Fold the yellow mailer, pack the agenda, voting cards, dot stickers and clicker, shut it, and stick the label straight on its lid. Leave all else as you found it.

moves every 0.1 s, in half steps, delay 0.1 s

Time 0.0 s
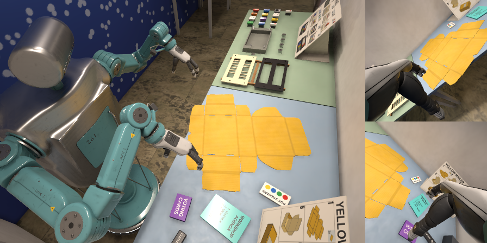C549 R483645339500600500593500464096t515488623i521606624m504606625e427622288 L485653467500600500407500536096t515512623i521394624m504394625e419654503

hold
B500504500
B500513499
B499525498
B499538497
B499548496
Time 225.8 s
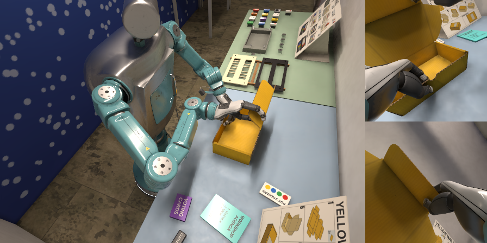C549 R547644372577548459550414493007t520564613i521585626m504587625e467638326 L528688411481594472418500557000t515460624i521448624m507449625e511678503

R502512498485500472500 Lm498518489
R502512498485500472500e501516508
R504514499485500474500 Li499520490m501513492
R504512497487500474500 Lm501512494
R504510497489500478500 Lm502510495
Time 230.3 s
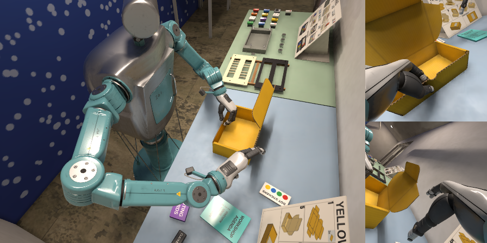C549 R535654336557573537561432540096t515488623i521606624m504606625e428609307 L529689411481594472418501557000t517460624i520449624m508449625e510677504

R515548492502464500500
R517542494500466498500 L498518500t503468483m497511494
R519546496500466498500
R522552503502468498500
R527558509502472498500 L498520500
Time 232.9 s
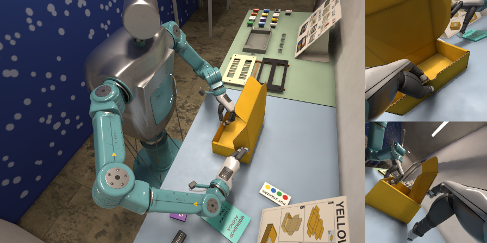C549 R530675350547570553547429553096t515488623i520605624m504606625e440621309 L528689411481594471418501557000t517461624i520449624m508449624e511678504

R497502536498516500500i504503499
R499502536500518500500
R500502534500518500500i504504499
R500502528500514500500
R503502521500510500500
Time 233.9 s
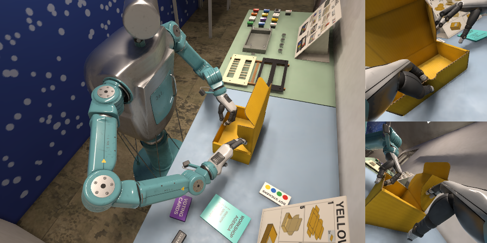C549 R530675361557570543557429542096t515488623i523606624m504606625e431626308 L529689411481594471418501557000t517460624i520449624m508449624e511678504

Ri500502499
Ri499501499
Ri499499500
Ri499497501
Ri500496501
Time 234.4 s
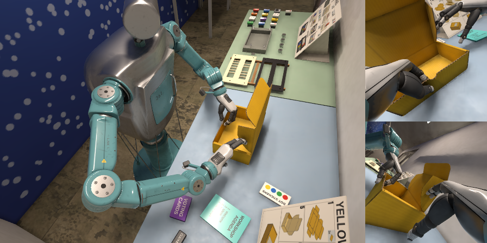C549 R530675361557570543557429542096t515488623i521605623m504606625e431626308 L529689411481594471418501557000t517460624i520449624m508449624e511678504

Ri500495501
Ri500495501
Ri500496502
Ri500496502
Ri500495501
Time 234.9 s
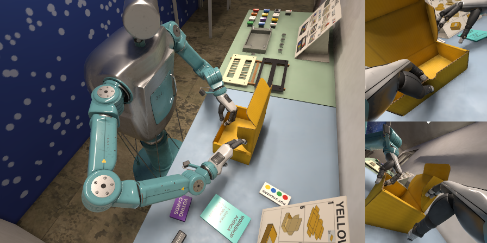C549 R530675361557570543556429542096t515488623i521599625m504606625e431626308 L529689411481594471418501557000t517460623i520448624m508449624e511678504

hold
Ri500503499
R502502502i501510498
Ri500510498m501501500
hold
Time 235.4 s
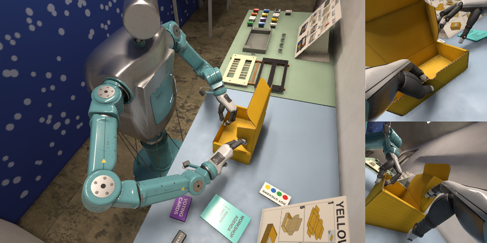C549 R530675361557570543557429542096t515488623i521597626m504606625e431626308 L529689411481594471418501557000t517460623i520449624m508449624e511678504

Ri501508498
Ri501507498
Ri501507497
hold
hold
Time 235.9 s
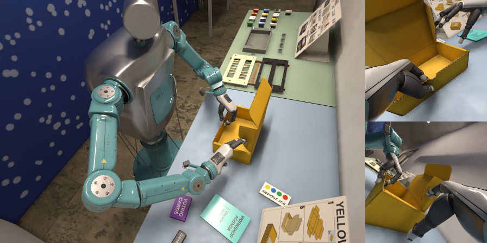C549 R530675361557570543557429542096t515488623i521607624m505606625e431626308 L529689411481594471418501557000t517460623i520448624m508449624e511678504

hold
hold
Ri501505498
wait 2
R496500485
R488500470
R477500455498500500500
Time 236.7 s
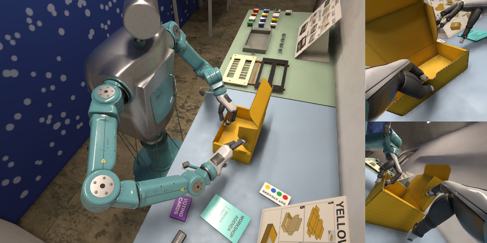C549 R529675359557570543557429542096t515488623i521606624m505606625e430626308 L529689411481594471418501557000t517460623i520448624m508449624e511678504

R471500444498500502500
R472500436495498505500i500503499e474470497
R476500434493496509500i499500500
R486500438488494515500i500499500
R493502443483492520500i500498501
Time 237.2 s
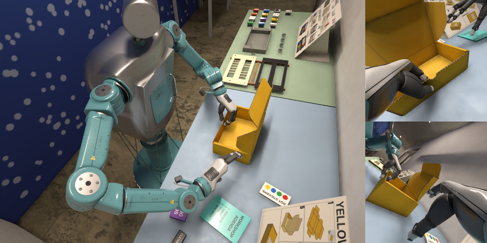C549 R521675342551576540559435547096t515488623i521607624m505606625e424618307 L529689411481594471418501557000t517460623i520448624m508449624e510677504

R499500443481492524500
R499498443481492524500e516472500
R499500445481490524500 L498516500
R498504449479490524500e524482501 L498514500
R498510451477492523500 L498512500
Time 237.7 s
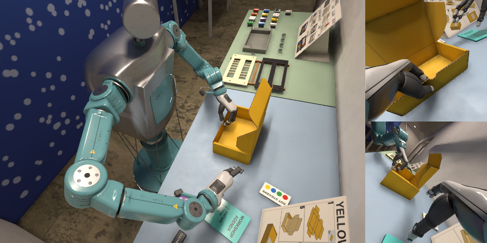C549 R520675329533589530566455561096t515488623i521606624m505606625e427612307 L529689411481594472418500557000t517460624i520449624m508449624e511678504

R496516453477492523500e526490503 L498510500
R494516455477492523500 L498508500
R494518455477492521500e530496504 L500506500
R496518455477492521500 L500504500
R497520457477492521500e533502506 L500502500
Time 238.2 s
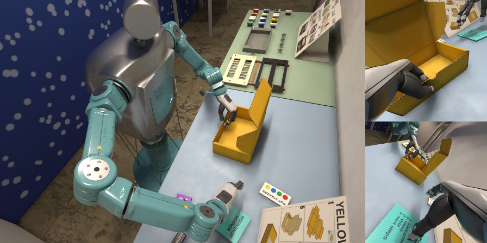C549 R517680315510599510567486573096t515488623i521606624m505606625e436609308 L529689411481594472418500557000t517460624i520449624m508449625e511678503

R498514468482492518500 L500500500
R497512477486494512500 L500498500
R498506488491498507500
hold
hold
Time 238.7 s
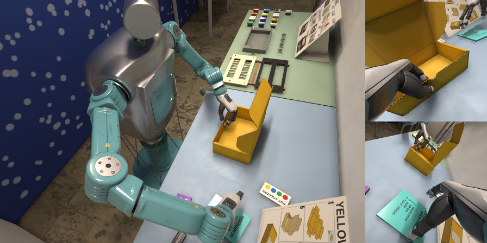C549 R516683309500600500565500576096t515488623i521606624m505606625e441609309 L529688411480594472418499557000t517460624i520448624m508449625e511678503

R500502500
hold
hold
L500500502
R498500502
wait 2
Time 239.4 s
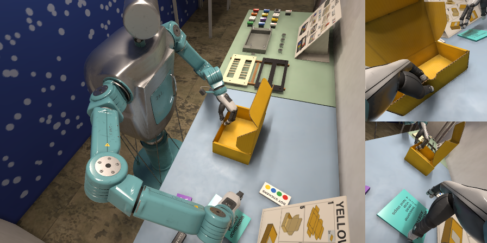C549 R516683309500600500565500576096t515488623i521606624m505606625e440608309 L529688411480594472418499557000t517460624i520448624m508449625e511678503

hold
Rt500499500i500501500
Rt500494497i500508496m499504498
Rt500485492i500515492m499513493
Rt502481487i500520486m500516489
Rt500483487i500519485m500516488
Rt499489491m500511491
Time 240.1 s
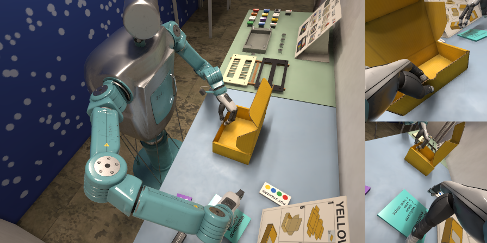C549 R516683309500600500565500576096t516474616i521618619m504617619e440608309 L529688411480594472418499557000t517460624i520448624m508449625e511678503

Rt496495495m500509493
Rt499498498m500505496
Rt501499499i500501499
R500504500t502505505i500494505m500493506 Lt501483493i500510496m497507497
R498508500t501511509i500488510m500488510 Lt500499500i500501500m500501500
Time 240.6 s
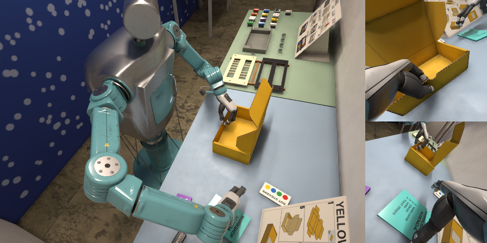C549 R516683309500600500565500576096t515464607i521629607m504630608e440609309 L529688411480594472418499557000t517460624i520448624m508449625e511678503

R498516500t500512509i500488510m500488510 Lt500501500i500499500m501499500
R498522500t500510507i500490508m500494504 Lt500501500i499499500m501499500
R498526500t500506504i500494504m500494504 Lt500501499i500498499m501498499
R498526500t500504502 Lt500502500i500497500m501497500
R500528500t500501500i500494502m500496501 Lt499509500i500490500m501491500
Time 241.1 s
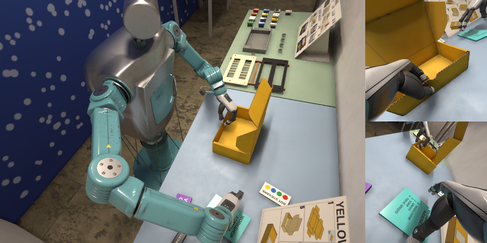C549 R515688309500600500565500576096t515478618i521615619m504616620e441611309 L529688411480594472418499557002t517463624i521446624m508447625e511678503

R500526500t500494496i500499500m500499501 Lt498514500i500484501m499487500
R500528500t500498499 Lt498517500i500480501m498484500
R498528498t500505502i500499500m500499500 Lt499515500i500483501m497483500
R498524498t500516506i500491503m500495501
R500518500t500501501i500501500m500500499 Li500495500m498492500
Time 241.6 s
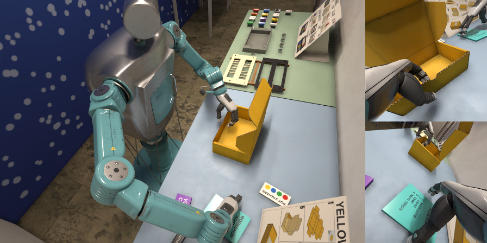C549 R515694309500600500565500576096t515478618i521612620m504614621e443614309 L529688411480594472418499557038t515480624i521426625m507428625e511678503

R500510502t500502500i500500501m500499500
R500504500t500494498i500506498m500503500 Lm499499500
Rm500502500 Lm499500500
hold
hold
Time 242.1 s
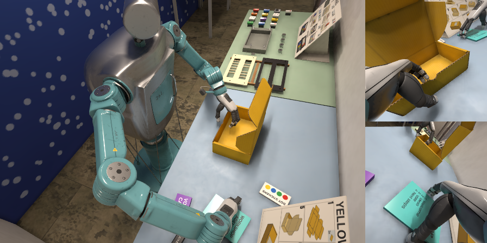C549 R515697309500600500565500576096t515480619i521613620m504614621e443616309 L529688411480594472418499557050t515486624i521421625m504421625e511678503

R500502500502500500500
R502504500502500498500
R502506500
R502506500
R500506500
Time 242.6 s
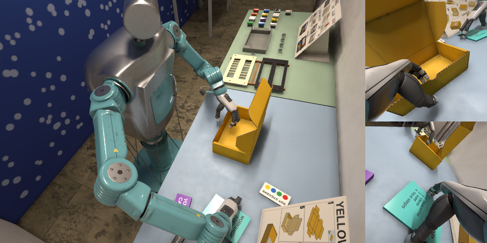C549 R515698309501600501565499576096t515480619i521614620m504615621e444617310 L529688411480594472418499557050t515486624i521421625m504421625e511678503

R500506500
R500506500502500500500
R500506502
hold
R500500500
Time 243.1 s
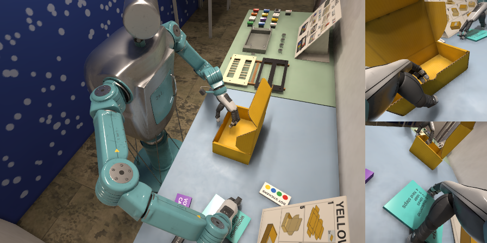C549 R515699309501600502565498576096t515480619i521614620m504615621e444618310 L529688411480594472418499557050t515486624i521421625m504421625e511677503

hold
Rt501500499
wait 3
R498500500t499503503i500495503m500495503
R498502500t499504503
Ri500494503m500494503
Rt500507503i500494503m500493503
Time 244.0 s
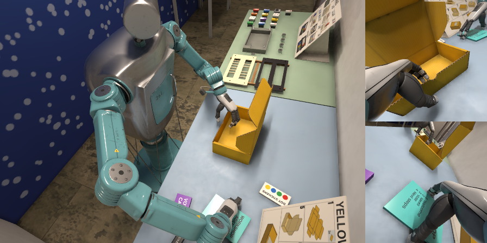C549 R515698309501600502565498576096t515481620i521610622m504614622e444617310 L529688411480594472418499557050t515486624i521421625m504421625e511677503

Ri500495502m500493503
Ri500496502m500493503
Rt500505502i500496501m500492502
R498504498t500506502m500492501
Rt500501500i500502499m500492501
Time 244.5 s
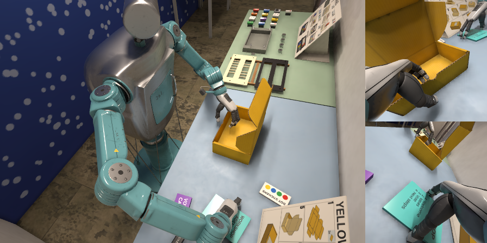C549 R516698309502600502565497576096t515485622i521604625m504611624e444617310 L529688411480594472418499557050t515486624i521421625m504421625e511678503

hold
R498504500i500503499m500496501
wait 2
Rm500501500
Rt500507502i500496501m500499500
Rt500515504i500491503m500496501
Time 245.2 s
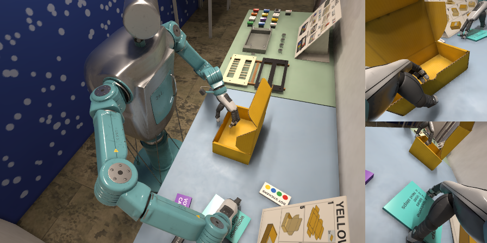C549 R515698309501600502565498576096t515486622i521607624m504608624e444617310 L529688411480594472418499557050t515486624i521421625m504421625e511678503

Rt500521504i500487503m500493501
hold
Rt501522505i499483504m500489502
Rt501523504i499482504m500489501
hold
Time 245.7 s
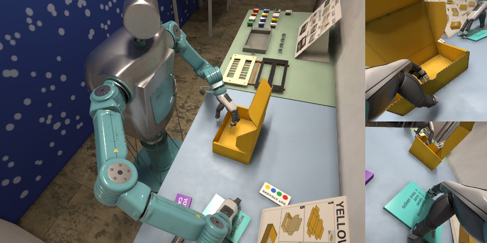C549 R515698309501600502565498576096t515489623i521604624m504605625e444617310 L529688411480594472418499557050t515486624i521421625m504421625e511678503

R500506500500500500500m500491501
R500504500 L500498500
R500496500 L502488502
R500488500 L503476504
R500482500 L505466507
R500480500 L505458509
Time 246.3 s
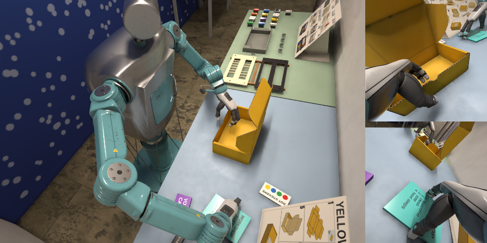C549 R515696309501600502565498576096t515489623i521604625m504604625e443616309 L529685412480594472418499557050t515486624i521421625m504421625e513676503

R500478500 L509456511
R498478502500502498500 L512460516498500502500
R496478503505504495500 L519468523493500505500
R493476505509508491500 L527476530489500507500
R493468509516512486500 L532482534489500509500
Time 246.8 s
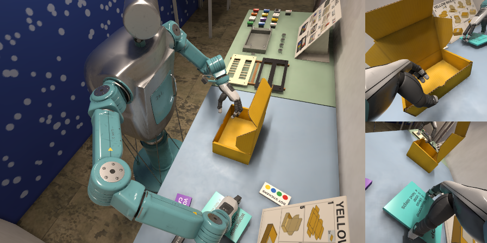C549 R515691310504600504566495575096t515489623i521604625m504604625e438614308 L533675416478593469418500557050t515486624i521421625m504421625e517673505

R490462513520514482500 L534484535487502508500
R488462517521516480500 L534486535487502510500
R488464519521518480500 L536488535487500510500
R488464519521518480500 L536488535487500508500
R487462521521518480500 L536486535487500508500
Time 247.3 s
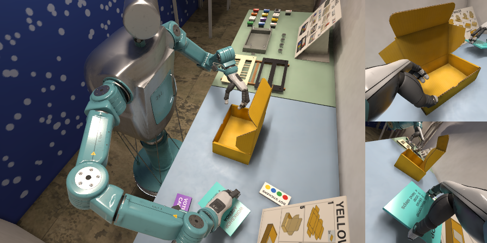C549 R513681314522596519573471562096t515489623i521604625m504604625e423615307 L542670425470586459418499558050t515486624i521421625m504421625e515671517

R487464525520518482500 L536486537487500510500
R488466529522518485500 L534488537485500510500
R490468535524520487500 L534490535485500508500
R489472541524520489500 L534490533487500508500
R490476547523520491500 L536490531487500510500
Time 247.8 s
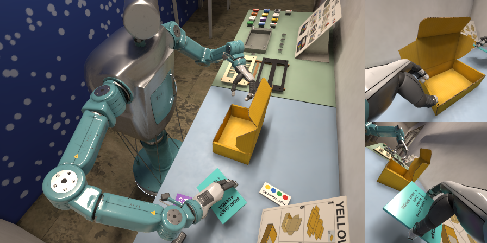C549 R511672322539587531577451540096t515489623i521604625m504604625e409617308 L550667434463577448418500558050t515486624i521421625m504421625e513669524

R493478552525520495500 L541490529487500510500
R495482556526522499500 L543494524487500508500
R497484554524520501500 L544498516487500508500
R498488544518514502500 L545502508489500509500
R498492532512510503500 L542502505491500507500
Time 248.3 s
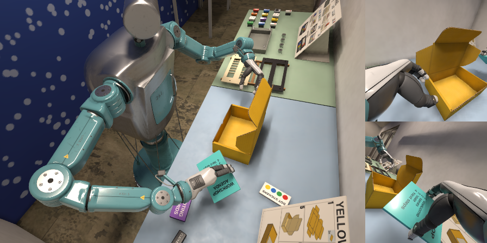C549 R510667335548578540581443516096t515489623i521604625m504604625e402617310 L560665439457568440419500558050t515486624i521421625m504421625e514668525

R498496516508504503500 L524502503494500503500
R499498506 L508502501
hold
hold
hold
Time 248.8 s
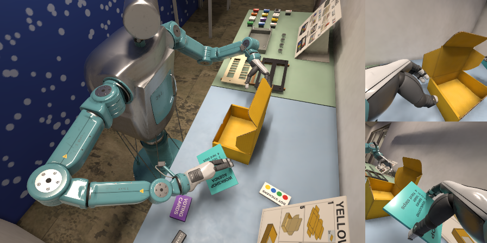C549 R510665339548577542582444509096t515489623i521603625m504604625e401617310 L566665440455564437419500558050t515486624i521421625m504421625e515668523

hold
hold
R502498498
hold
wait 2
R498498514502504502500 L506500501500500502500
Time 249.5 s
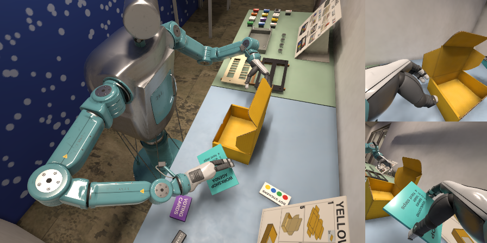C549 R510665339548577543582444509096t515489623i521603625m504604625e401617310 L566665440455564437419500558050t515486624i521421625m504421625e515668523

R498494530507506505500 L512500502498500502500
R496492548511510507500 L518502502496500503500
R497490558515512510500 L524502503494500503500
R500490564514512514500 L526502503494500503500
R504492567514510516500 L526502503493500505500
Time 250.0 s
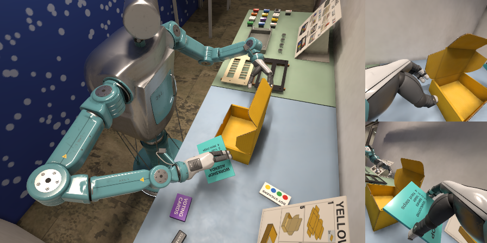C549 R509664350546576546586449498096t515489623i521603625m504604625e401617310 L570665440453560435419500558050t515486624i521421625m504421625e517667521

R507494569514506518500 L526502503495500505500
R509498570513504522500 L526502501496500503500
R514502568511504526500e560506489 L526504501494500503500
R518504565507504527500 L524504501494500503500
R526506564503502527500 L523504497496498503500
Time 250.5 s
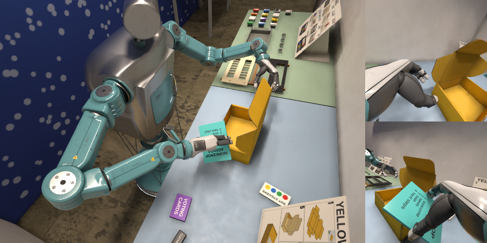C549 R512664370532579552595470487096t515489623i521603625m504604625e415618307 L577666441450554432419500559050t515486624i521421625m504421625e520666517

R535504561497504526500 L521504493496498503500
R539502559491506527500 L519504490496500503500
R539502555485506524500e625474520 L518502488496500503500
R538504551479506522500 L512502483496500503500
R536508549477508519500 L508502481496500503500
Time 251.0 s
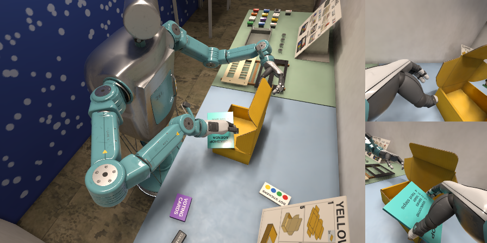C549 R520665383516588545598490485096t515489623i521603625m504604625e439616308 L582666438449550430419500559050t515486624i521421625m504421625e523666513

R537508545476510517500 L504502480
R535510541474512515500 L501502480498500502500
R536510535474514511500 L497500479
R538510531477514509500 L493500479
R541512525477518509500e576482570 L489500478
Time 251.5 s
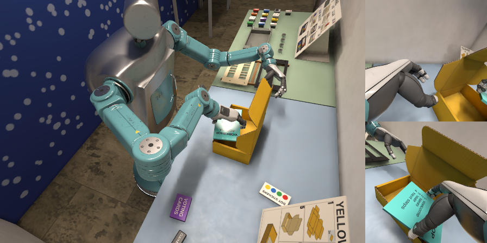C549 R530669394505598521597500474096t515489623i521603625m504604625e472609325 L582667432448547429419500559050t515486624i521421625m504421625e524666509

R541514523477520507500 L487502478
R540514519479522505500 L487502478
R538514515481522504500 L486502480
R533508510484518502500 L490500483
R523504509488514502500 L494502487
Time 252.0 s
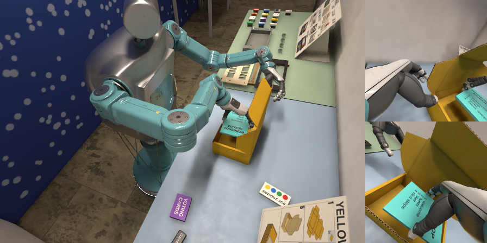C549 R540672398502600504591500457096t515489623i521603625m504604625e485608340 L579667427448548429419499559050t515486624i521421625m504421625e523667507

R511502505m501491501 L495500491
R504500502498502500500t500523505
hold
hold
R500500500
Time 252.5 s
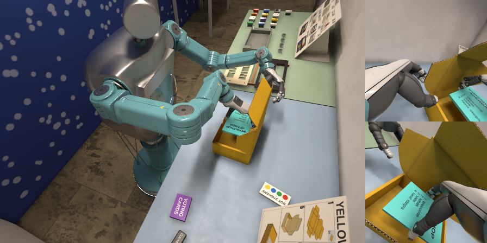C549 R542672398501600499588498453096t515489623i521603625m504603625e489608346 L578667426448548429419499559050t515486624i521421625m504421625e522668506

hold
R500504500
R500510498
R502518498
R502526496e502510502
R502534496
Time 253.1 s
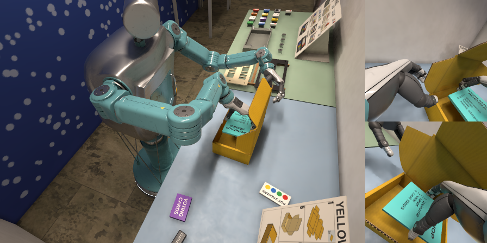C549 R542675398501600499588498453096t515489623i521603625m504603625e489610346 L578667426448548429419499559050t515486624i521421625m504421625e522668506

R502536498
R500538500
R500536498
R498536498
R498536500e503516504
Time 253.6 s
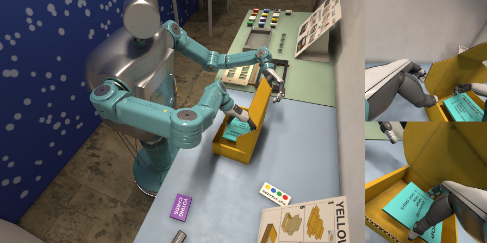C549 R543685397502600499588498453096t515489623i521603625m504603625e489616346 L578667426448548429419499559050t515486624i521421625m504421625e522668506

R498534500
R500532500
R500530500
R502526500
R502516500
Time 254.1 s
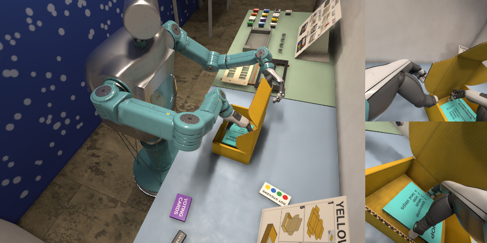C549 R543694397501600499588498453096t515489623i521603625m504603625e490620347 L578667426448548429419500559050t515486624i521421625m504421625e523668507

hold
hold
Rt501523504
hold
R500500500
R500504500
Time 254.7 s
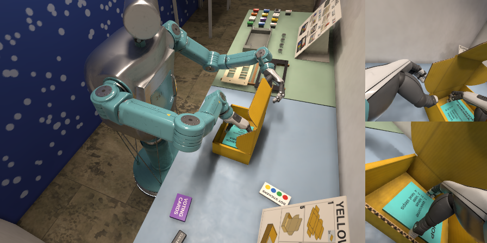C549 R543695397501600499588498453096t515489623i521603625m504603625e490621348 L578667426448548429419499559050t515486624i521421625m504421625e523668507

R500506500
R500506500
R500506500
R500508500
R500508500
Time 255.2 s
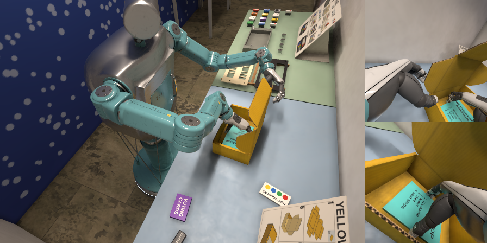C549 R543696397502600500588498453096t515489623i521603625m504603625e490622348 L578667426448548429419499559050t515486624i521421625m504421625e523668507

R500510500
R498512500
R498516500m500493500
R498518500
R502500500500500500500
R500500500
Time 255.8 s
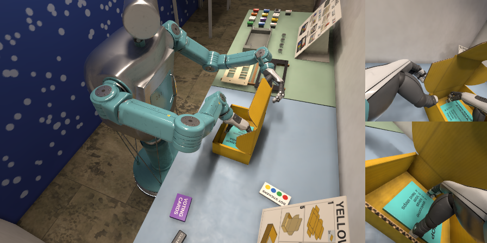C549 R543697397502600500588498453096t515488623i521602625m504603625e490622348 L577667426448548429419500559050t515486624i521421625m504421625e523668507

hold
hold
R498502500
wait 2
R498504500
R498508500500500502500
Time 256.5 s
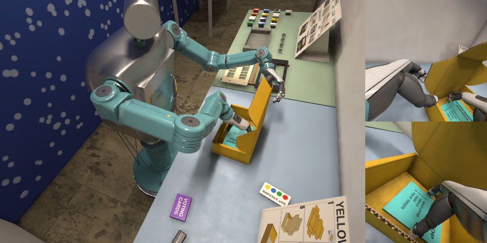C549 R543697397502600500588498453096t515488623i521602625m504603625e490622348 L578667426448548429419499559050t515486624i521421625m504421625e523668507

R498510500 L498500502
R496514499 L491500505
L485502508500498500500
L479502509500496500500
L476502511502494500500
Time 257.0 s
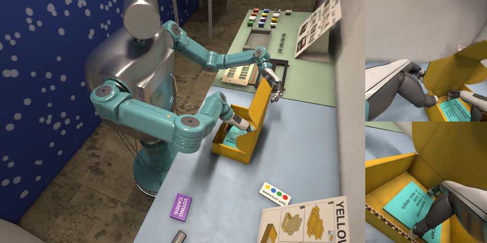C549 R543697397502600500588499453096t515488623i521603625m504603625e490623348 L575667427449548428418500558050t515486624i521421625m504421625e521669508

Rt502523504m500493501 L474500511502492498500
L471500508502490498500
L469502504502490500500
L470500500502490500500
L470500496500492498500
